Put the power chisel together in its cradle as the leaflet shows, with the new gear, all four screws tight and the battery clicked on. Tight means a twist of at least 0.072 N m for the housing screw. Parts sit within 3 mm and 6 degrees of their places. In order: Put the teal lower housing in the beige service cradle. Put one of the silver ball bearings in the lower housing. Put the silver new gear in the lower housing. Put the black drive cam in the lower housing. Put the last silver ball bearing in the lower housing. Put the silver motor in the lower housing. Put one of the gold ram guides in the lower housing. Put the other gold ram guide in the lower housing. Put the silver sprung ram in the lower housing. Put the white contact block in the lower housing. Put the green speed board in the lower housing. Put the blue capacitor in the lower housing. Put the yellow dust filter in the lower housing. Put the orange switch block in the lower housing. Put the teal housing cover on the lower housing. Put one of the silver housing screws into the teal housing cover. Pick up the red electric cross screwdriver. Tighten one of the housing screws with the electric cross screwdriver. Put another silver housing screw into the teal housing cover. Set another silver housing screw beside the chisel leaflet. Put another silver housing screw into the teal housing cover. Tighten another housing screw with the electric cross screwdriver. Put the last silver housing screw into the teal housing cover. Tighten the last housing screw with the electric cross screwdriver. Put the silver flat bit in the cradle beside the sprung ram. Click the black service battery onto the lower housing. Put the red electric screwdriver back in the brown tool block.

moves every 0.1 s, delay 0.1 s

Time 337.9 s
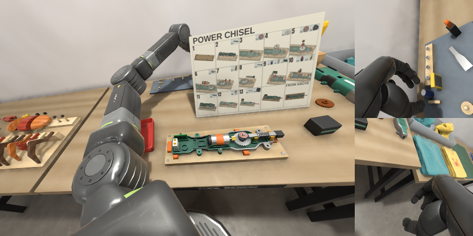C546 R609557223507600494566499575018t515524624i515570625m506543574r490541566l478539559e600546139 L518577420496598520411505455030t515475624i524431625m507431626r490460566l479461559e445549348 E554539

hold
hold
hold
L500503500t500499500i500501500m500501500
L500508500
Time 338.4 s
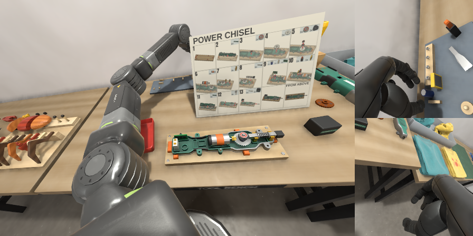C546 R609557223507600494566499575018t515524624i515570625m506543574r490541566l478539559e601546139 L518577420496598520411505456030t515475624i524431625m507431626r490460566l479461559e445549348 E554539

L500514501
L499516502i500501500
L500514501
L501509500
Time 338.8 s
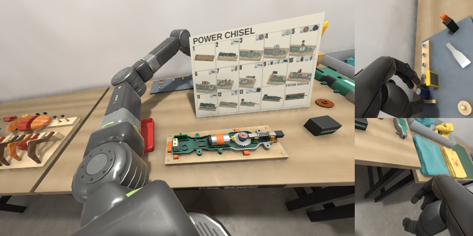C546 R609557223507600494566499575018t515524624i515570625m506543574r490541566l478539559e601546139 L518584421496598520411505455028t515475624i524432625m507432626r490460566l479461559e445551348 E554539

hold
L500500499
hold
hold
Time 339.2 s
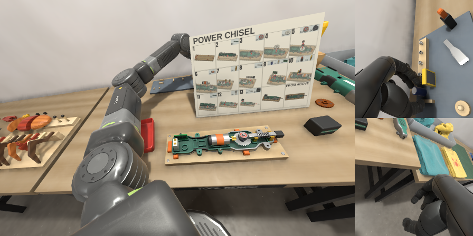C546 R609557223507600494566499575018t515524624i515570625m506543574r490541566l478539559e601546139 L518585421496598520411506456027t515475624i524433625m507432626r490460566l479461559e445552348 E554539

L500501499t500498499m500501499
Lt501491498i500503499m500504498r500500499l500500499
L500502498t501485496i499506498m499508497r500500497l500500497
Lt502482495i499509498m499509497l501500497
Lr500500497
Lt501495499i500504500m500503500r500500497l501499497
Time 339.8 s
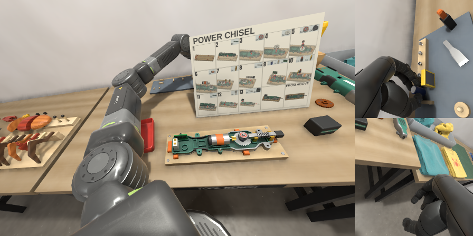C546 R609557223507600494566499575018t515524624i515570625m506543574r490541566l478539559e601546139 L518586421496598520411506455009t516462621i523437624m506439623r490460563l479461557e445552348 E554539

L499499499t500498500i500502500m500501501
Lt500494498i499504499m500503499r500500497l500500498
Lt501493498r500499497l500500498
Lt501491497i499506498m500506498l500500498
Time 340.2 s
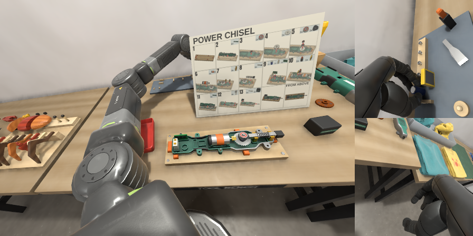C546 R609557223507600494566499575018t515524624i515570625m506543574r490541566l478539559e601546139 L518586421496598520411506456009t516462622i523438624m506439623r490460559l479460553e445552348 E554539

Lm500505499r500499498l500499498
Lr500499498
Ll500499499
Lt501491497i499506499r500499499l500499499
L499497499r500499499
L499492499m500505498
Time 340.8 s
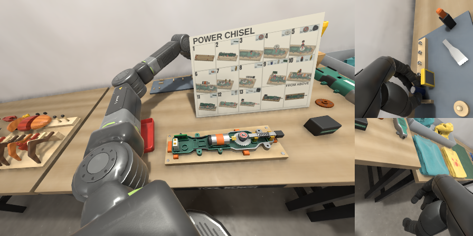C546 R609557223507600494566499575018t515524624i515570625m506543574r490541566l478539559e601546139 L518586421496598520411505456008t516462622i523438625m506440624r490458556l478459551e445552348 E554539

L499482498
L495473496
L479473492499505499500
L462478490498509499500t501490497i499507498m500506498r499499500
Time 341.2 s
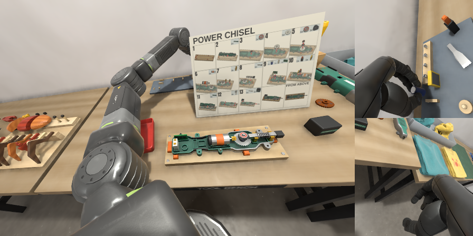C546 R609557223507600494566499575018t515524624i515570625m506543574r490541566l478539559e600546139 L514577420497598520410506458008t516462622i523438625m506440624r490458556l478459551e443550347 E554539

L451484490497512499500
L449488489497513499500
L457492482497515499500
L466494474498517499500t501488496
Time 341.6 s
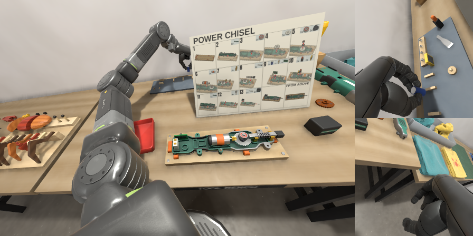C546 R609557223507600494566499575018t515524624i515570625m506543574r490541566l478539559e601546139 L496573414502599517403506475008t516463623i523439625m506440624r490457556l478459551e430551343 E554539

L475495468499518499500
L480496466499518499500
L481498463498519498500
L481499463498519498500
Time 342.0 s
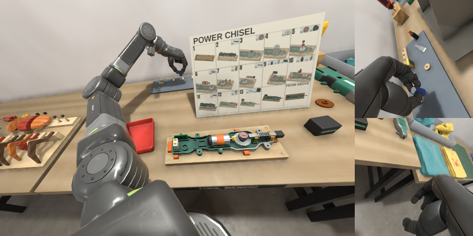C546 R609557223507600494566499575018t515524624i515570625m506543574r490541566l478539559e601546139 L487572401508599514400508500008t516462623i523439625m506440624r490457556l478459551e420551337 E554539

L481498461499519499500
L482498461499518499500
L483498462499518499500e482504487
L486498463498519498500
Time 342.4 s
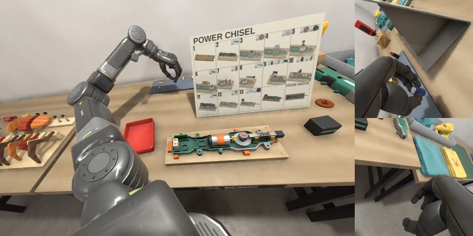C546 R609556223507600494566499575018t515524624i515570625m506543574r490541566l478539559e601546139 L479571385513599511404510526008t516462623i523439625m506440624r490457556l478459551e410551331 E554539

L492498461499519499500
L497498459499519499500
L500499458500519500500
L501500458500519500500
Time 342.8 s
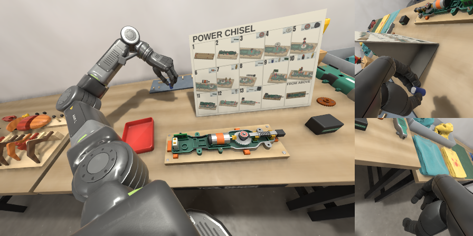C546 R609556222507600494566499575018t515524624i515570625m506543574r490541566l478539559e601545139 L477570369517598507415511551008t516462623i523439625m506440624r490457556l478459551e405551326 E554539

L500499459500519500500e493504494
L498497462500518499500
L498497462500518499500
L498499461500518500500
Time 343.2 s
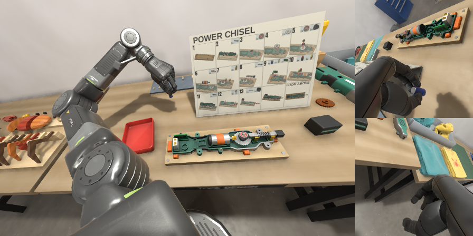C546 R609557223507600494566499575018t515524624i515570625m506543574r490541566l478539559e601546139 L477570353519598503431511572008t516462623i523439625m506440624r490457556l478459551e402553324 E554539

L499498460500519500500
L500498459500518499500
L506500456501516499500
L512502454501515500500
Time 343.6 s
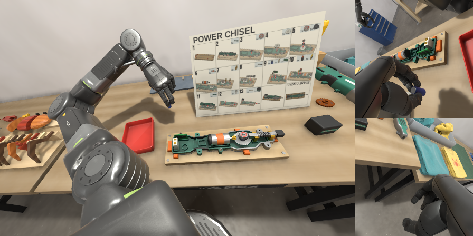C546 R609556223507600494566499575018t515524624i515570625m506543574r490541566l478539559e601546139 L478570336520598500452510587008t516462623i523439625m506440624r490457556l478459551e400553322 E554539

L516502451502514500500t500489496
L517501450502512499500
L517499450502512499500
L517500450502512499500
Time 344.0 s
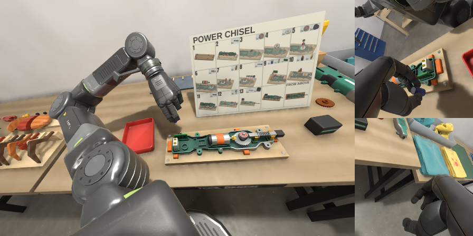C546 R609556223507600494566499575018t515524624i515570625m506543574r490541566l478539559e601546139 L485571316520598500469507595008t516462623i523439625m506440624r490457556l478459551e403553324 E554539

L515507455502511499500
L512514462502509499500
L508519476
L504519490
